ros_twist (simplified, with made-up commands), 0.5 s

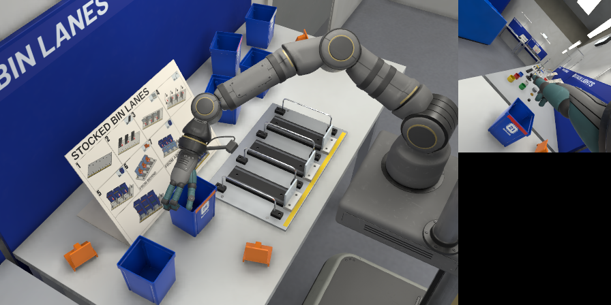R 468 398 219, -3 30 -95, -6 95 30, 0, tips 54 80 67, 19 68 88, 4 70 93. Base. Camera 5 947 1159, 35 -58 -74, -86 -51 -1

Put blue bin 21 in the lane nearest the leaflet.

twist: {linear: {x: 0.036, y: 0.080, z: -0.082}, angular: {x: 0.17, y: 0.01, z: 0.00}}
gripper: {position: 0.000}
thumb: {thumb_x: 0.000, thumb_y: 0.000, thumb_z: 0.000}
index: {index_x: 0.000, index_y: 0.000, index_z: 0.000}
middle: {middle_x: 0.000, middle_y: 0.000, middle_z: 0.000}
cmd_vel: {linear: {x: 0.000, y: 0.000}, angular: {z: 0.000}}
